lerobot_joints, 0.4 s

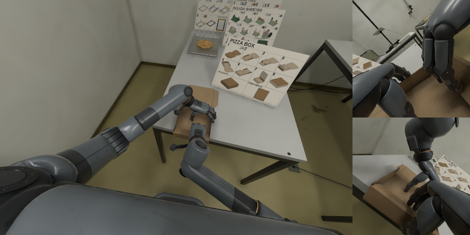R joints 3 23 -60 112 -35 -75 74, 447 -30 758, 25 -2 -97, 96 -8 25, 37, tips 17 20 123, 26 73 125, 6 73 125, -15 74 121. L joints 37 14 -37 74 74 -65 -58, 558 -71 749, 0 -22 -98, 2 97 -22, 96, tips 17 11 122, 29 -103 124, 6 -107 125, -18 -106 121. Torso joints 618. Base. Camera 119 10 1362, 57 9 -82, 15 -99 0
{"right_j1.pos": 2.9, "right_j2.pos": 23.4, "right_j3.pos": -59.6, "right_j4.pos": 111.9, "right_j5.pos": -34.7, "right_j6.pos": -74.6, "right_j7.pos": 73.6, "right_grip.pos": 38, "right_thumb_x.pos": 16.7, "right_thumb_y.pos": 20.1, "right_thumb_z.pos": 123.3, "right_index_x.pos": 25.9, "right_index_y.pos": 73.4, "right_index_z.pos": 124.9, "right_middle_x.pos": 5.6, "right_middle_y.pos": 73.0, "right_middle_z.pos": 124.8, "right_ring_x.pos": -15.0, "right_ring_y.pos": 73.9, "right_ring_z.pos": 120.8, "left_j1.pos": 37.2, "left_j2.pos": 13.5, "left_j3.pos": -36.9, "left_j4.pos": 74.0, "left_j5.pos": 73.8, "left_j6.pos": -64.6, "left_j7.pos": -58.5, "left_grip.pos": 100, "left_thumb_x.pos": 17.1, "left_thumb_y.pos": 10.7, "left_thumb_z.pos": 121.5, "left_index_x.pos": 28.8, "left_index_y.pos": -103.2, "left_index_z.pos": 123.7, "left_middle_x.pos": 5.6, "left_middle_y.pos": -107.0, "left_middle_z.pos": 124.5, "left_ring_x.pos": -17.9, "left_ring_y.pos": -106.2, "left_ring_z.pos": 121.2, "t1.pos": 617.7, "forward.pos": 0.0, "left.pos": 0.0, "turn_left.pos": 0.0}

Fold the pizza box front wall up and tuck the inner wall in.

{"right_j1.pos": 3.2, "right_j2.pos": 22.4, "right_j3.pos": -58.7, "right_j4.pos": 111.9, "right_j5.pos": -31.2, "right_j6.pos": -76.2, "right_j7.pos": 71.7, "right_grip.pos": 37, "right_thumb_x.pos": 16.7, "right_thumb_y.pos": 20.1, "right_thumb_z.pos": 123.3, "right_index_x.pos": 25.9, "right_index_y.pos": 73.2, "right_index_z.pos": 125.1, "right_middle_x.pos": 5.6, "right_middle_y.pos": 70.6, "right_middle_z.pos": 124.5, "right_ring_x.pos": -14.9, "right_ring_y.pos": 74.1, "right_ring_z.pos": 120.9, "left_j1.pos": 37.0, "left_j2.pos": 13.5, "left_j3.pos": -36.6, "left_j4.pos": 72.7, "left_j5.pos": 74.4, "left_j6.pos": -64.5, "left_j7.pos": -60.0, "left_grip.pos": 87, "left_thumb_x.pos": 18.1, "left_thumb_y.pos": 7.7, "left_thumb_z.pos": 121.5, "left_index_x.pos": 28.0, "left_index_y.pos": -90.8, "left_index_z.pos": 126.4, "left_middle_x.pos": 5.6, "left_middle_y.pos": -107.0, "left_middle_z.pos": 124.5, "left_ring_x.pos": -17.9, "left_ring_y.pos": -105.2, "left_ring_z.pos": 121.2, "t1.pos": 617.2, "forward.pos": 0.0, "left.pos": 0.0, "turn_left.pos": 0.0}
